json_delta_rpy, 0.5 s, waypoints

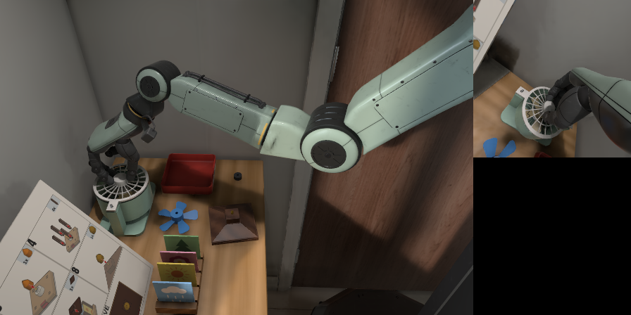R 762 -166 870, 0 0 -100, 100 4 0, 23, tips 19 34 149, 31 77 150, 8 76 149, -14 51 70. Base. Camera 468 411 1426, 3 -76 -65, -100 -4 0

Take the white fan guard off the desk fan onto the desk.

{"arm": {"position": {"x": 0.0, "y": 0.0, "z": 8.0}, "rotation": {"roll": 0.5, "pitch": -0.3, "yaw": -0.5}, "grip": 0.08, "thumb": {"thumb_x": 0.2, "thumb_y": 5.5, "thumb_z": -1.2}, "index": {"index_x": -0.6, "index_y": -4.2, "index_z": -1.0}, "middle": {"middle_x": -0.1, "middle_y": -1.3, "middle_z": 0.1}, "ring": {"ring_x": 0.0, "ring_y": 0.0, "ring_z": -0.1}}, "base": {"forward": 0.3, "left": 0.0, "turn_left": 0.0}}
